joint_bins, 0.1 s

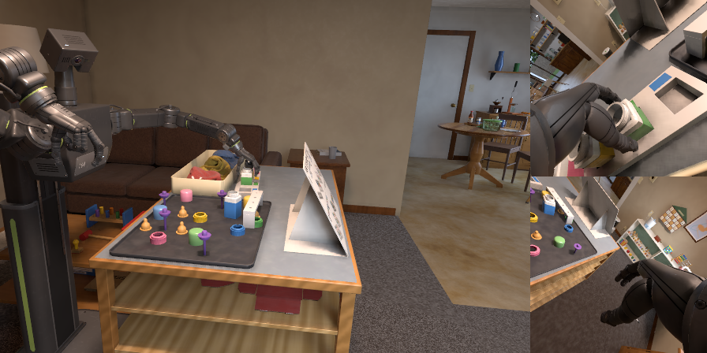R joints 30 127 -24 101 138 -59 -26, 384 -472 333, 0 0 -100, 96 29 0, 56, tips 13 5 105, 20 74 105, 5 74 105, -9 34 55, -18 33 50. L joints 91 67 -101 85 72 -46 32, 597 417 80, 0 0 -100, -100 -9 0, 67, tips 12 1 104, 20 -79 105, 5 -79 105, -8 -34 54, -18 -33 48. Torso joints 669. Base. Camera 839 -1154 521, -10 96 -27, 99 11 4

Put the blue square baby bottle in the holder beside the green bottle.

128 128 128 128 128 128 128 178 128 128 128 128 128 128 128 128 128 128 128 128 128 128 128 131 129 130 131 128 124 128 213 129 128 128 128 128 128 128 128 128 128 128 128 128 128 128 128 128 128 128
